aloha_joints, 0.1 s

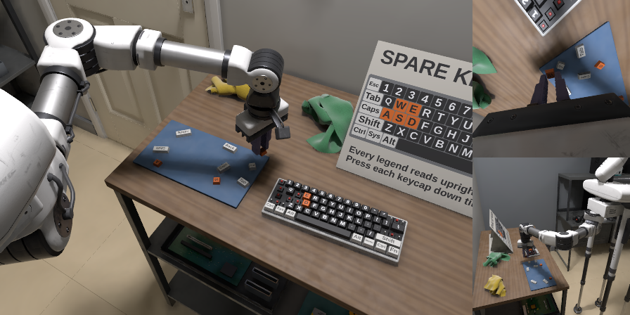R joints -36 95 96 109 90 85 41, 696 -135 890, 3 6 -100, -91 41 0, 15. Torso joints 650. Base. Camera 131 -406 1571, 56 34 -75, 46 -88 -5
[-0.627, 1.659, 1.680, 1.910, 1.571, 1.492, 0.714, 0.14, 0.650, 0.000, 0.000, 0.000]

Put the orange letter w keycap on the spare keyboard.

[-0.560, 1.664, 1.654, 1.937, 1.571, 1.501, 0.937, 0.12, 0.647, 0.000, 0.000, 0.000]
